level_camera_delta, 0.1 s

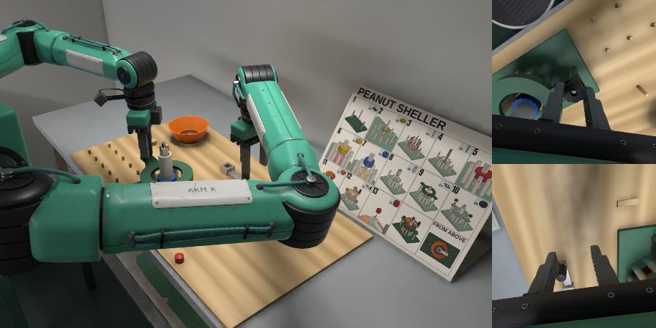R 27 592 915, 0 100 0, -76 0 -65, 45. L -244 597 987, 0 100 0, 3 0 100, 27. Camera 723, 1 54 84, 100 -1 0

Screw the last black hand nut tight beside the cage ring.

R500500500 L500500499500503500496
